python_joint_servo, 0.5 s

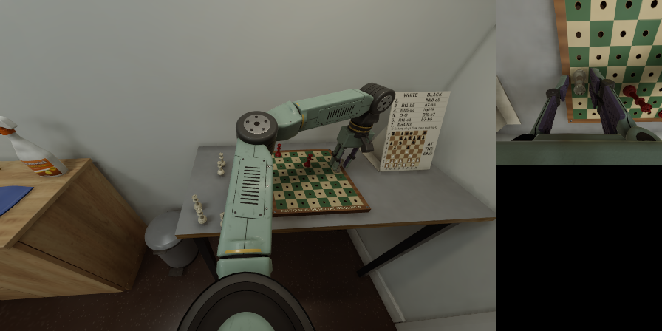R joints -1 105 88 75 76 95 104, 696 -369 61, 0 0 -100, -1 100 0, 36. Torso joints 593. Base. Camera 239 -2 487, 73 -2 -68, -3 -100 0
arm.servo_j([-0.010, 1.831, 1.541, 1.313, 1.323, 1.667, 1.819])
arm.gripper.move(0.036)
torso.move(0.593)
base.move(0.000, 0.000, 0.000)

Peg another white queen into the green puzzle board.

arm.servo_j([-0.031, 1.908, 1.480, 1.272, 1.268, 1.753, 1.852])
